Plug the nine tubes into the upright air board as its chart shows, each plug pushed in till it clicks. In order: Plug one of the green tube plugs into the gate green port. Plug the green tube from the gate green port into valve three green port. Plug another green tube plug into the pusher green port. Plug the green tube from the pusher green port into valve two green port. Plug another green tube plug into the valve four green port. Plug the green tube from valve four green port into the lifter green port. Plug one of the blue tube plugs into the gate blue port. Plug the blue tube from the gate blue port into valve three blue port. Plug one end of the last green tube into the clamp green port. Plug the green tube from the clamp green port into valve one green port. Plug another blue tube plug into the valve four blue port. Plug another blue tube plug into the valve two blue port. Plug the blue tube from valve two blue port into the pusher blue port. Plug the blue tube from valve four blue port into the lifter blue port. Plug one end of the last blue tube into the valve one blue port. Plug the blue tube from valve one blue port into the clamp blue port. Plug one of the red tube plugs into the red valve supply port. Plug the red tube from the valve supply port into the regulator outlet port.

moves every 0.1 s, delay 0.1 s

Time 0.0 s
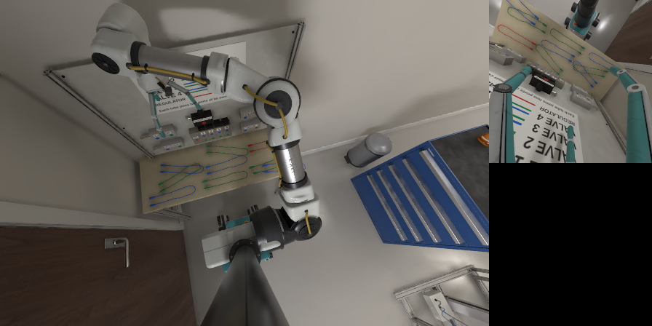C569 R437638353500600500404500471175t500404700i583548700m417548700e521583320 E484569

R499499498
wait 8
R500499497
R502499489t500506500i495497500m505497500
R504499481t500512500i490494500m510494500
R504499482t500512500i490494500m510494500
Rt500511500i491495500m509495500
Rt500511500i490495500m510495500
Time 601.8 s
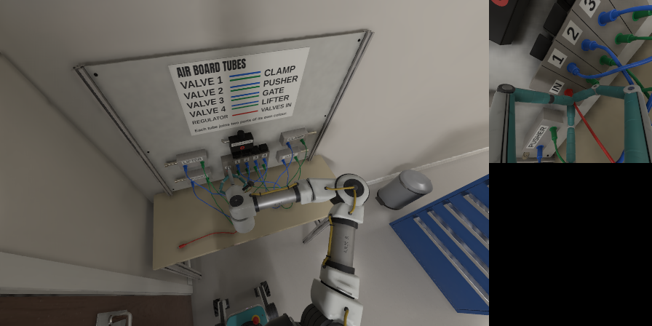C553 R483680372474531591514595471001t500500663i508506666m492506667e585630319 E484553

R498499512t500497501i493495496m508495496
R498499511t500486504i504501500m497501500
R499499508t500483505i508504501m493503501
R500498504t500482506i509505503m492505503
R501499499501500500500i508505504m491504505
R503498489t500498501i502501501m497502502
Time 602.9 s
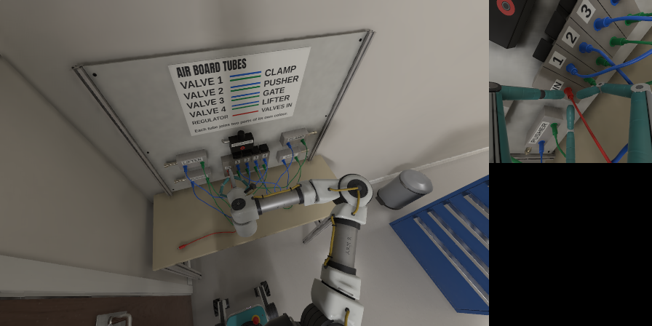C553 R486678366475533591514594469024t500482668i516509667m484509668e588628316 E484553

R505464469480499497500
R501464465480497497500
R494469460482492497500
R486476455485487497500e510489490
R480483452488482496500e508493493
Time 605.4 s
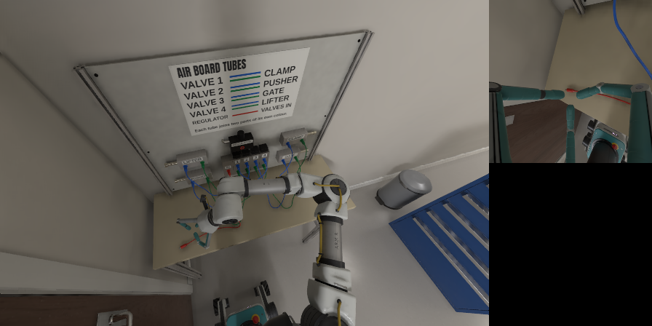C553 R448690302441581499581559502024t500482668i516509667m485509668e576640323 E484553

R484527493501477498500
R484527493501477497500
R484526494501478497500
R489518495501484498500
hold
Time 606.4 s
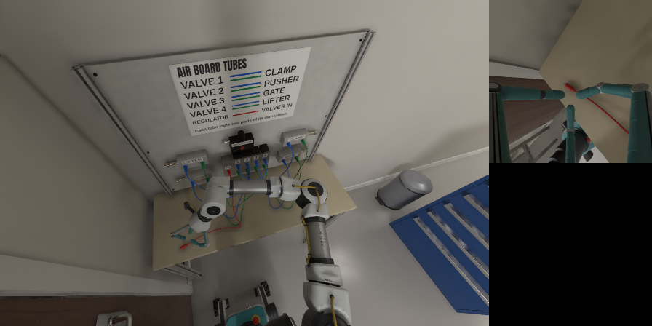C553 R441703297450583477575555536024t500482668i516509667m485509668e565652326 E484553

R487524490500493500500
R483533487500491499500
R483534487501491499500
R485527489501493499500
R488521492
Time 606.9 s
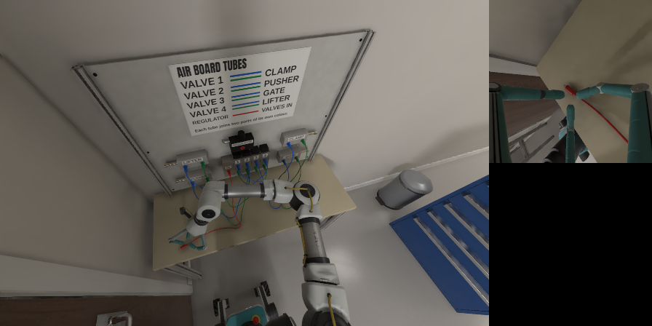C553 R437712294453584472572555542024t500482668i516509667m485509668e559658326 E484553

R491515495500498500500
R493511496
R495506497
R497503498
hold
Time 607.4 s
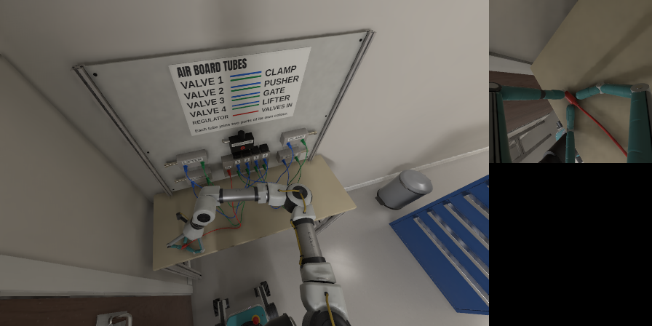C553 R434719292454584471571554545023t500482668i515509667m485508667e554662326 E484553

hold
Rt500506499i497498501m504498500
hold
Rt500505500i497498501m504498501
R500501499t500501500i496499501m504499501
Rt500499500i496498500m501500500
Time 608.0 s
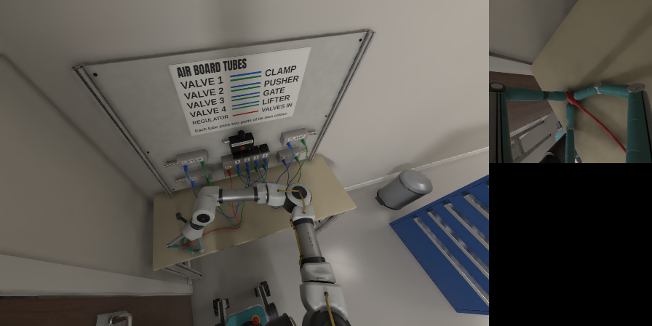C553 R433719292454584471571554545015t500487667i513506667m488506667e554662326 E484553

Rt500501500i499500500
Rt500504498i497499498m504499498
Rt500505497i496499497m506498497
Rt500505498
Rt500503499
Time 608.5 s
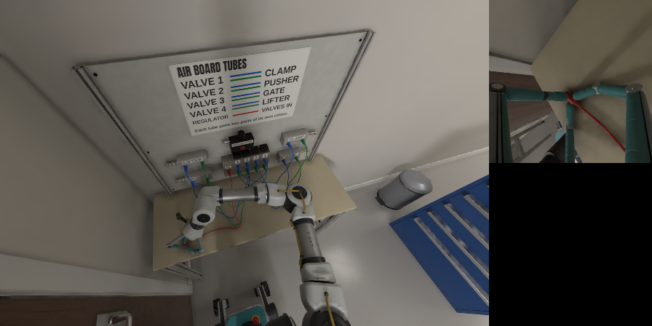C553 R433719292454584471571554545012t500488666i511505667m489505667e554662326 E484553

Ri494498497m506498497
Rm507498497
hold
Ri493498496m508497496
Rt500502500i491498495
Rt500503500i491497495m509497495
Ri490497494m510496494
hold
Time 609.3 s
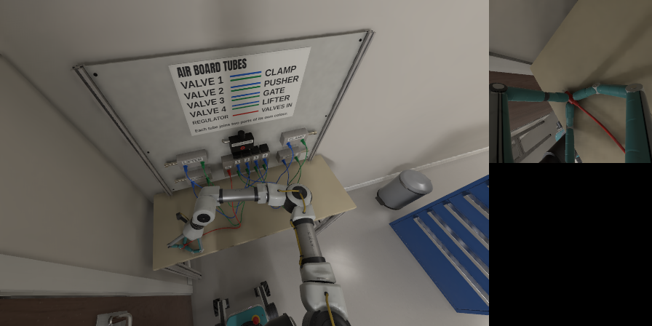C553 R433719292454584471571554545010t500490665i511505667m489505667e554662326 E484553

hold
R500495499
R500489499
R500481499500501500500t500504499i489497494m511497494e502488500
R500474498500502500500t500502499
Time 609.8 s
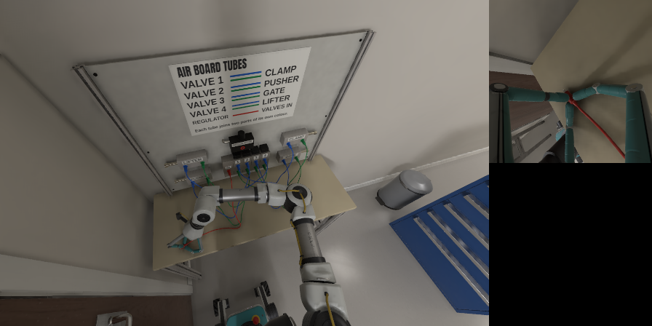C553 R434718292454584471571554545009t500491666i511505667m489504667e554662326 E484553

R501469499500505501500m512498494
R502468499500509501500t500501500i489497494
R503467500499515502500
R504467499499519503500i488498494
R504466499499522503500m512499494
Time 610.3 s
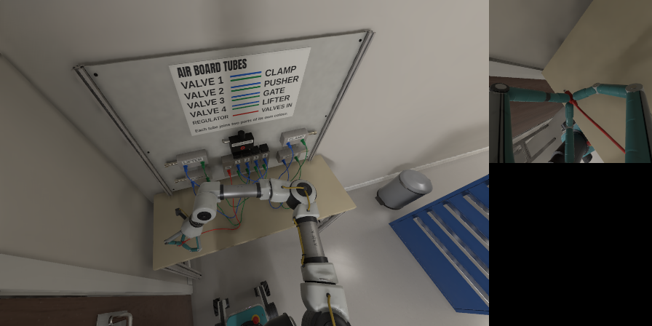C553 R434707292451583475574555538009t500492665i511505667m489504667e557654326 E484553

R505467500499524503500
R505467500499524503500t500500501
R506468500499524504500
R509465501499523504500e516464492
R513462502500523503500
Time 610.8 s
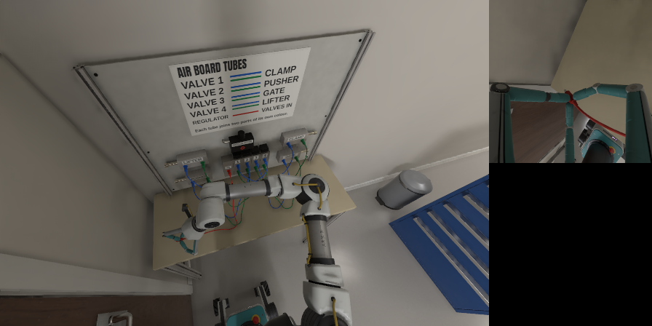C553 R436693294441580492579560512009t500492666i511505667m489504667e563641325 E484553

R521456505500523503500
R528452506500522503500m513499493
R533449508501522503500
R536447509501521503500t500499500
R537446510501521502500
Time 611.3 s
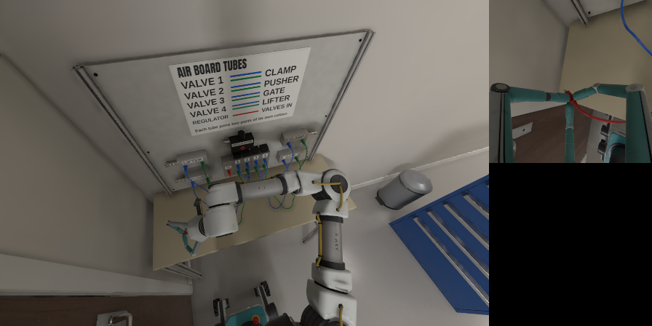C553 R444675298437577511576564486009t500492666i511505667m489504667e573625320 E484553

R538446510501521502500m513500493e534468476
R539450514501521502500t500500501
R540456518502522502500t500500501i488498493
R543463525502522502500
R545469530502522502500
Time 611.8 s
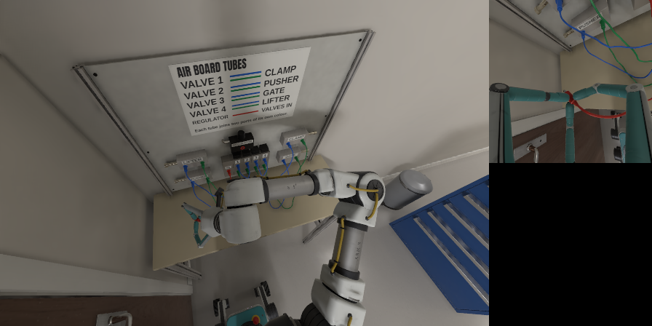C553 R460654305441574531566567466010t500491666i512505667m489505667e586613311 E484553

R546473534502522503500
R546476535502522502500i487499493e536499481
R546478537503522502500
R544480538503522501500
R541487542503522501500
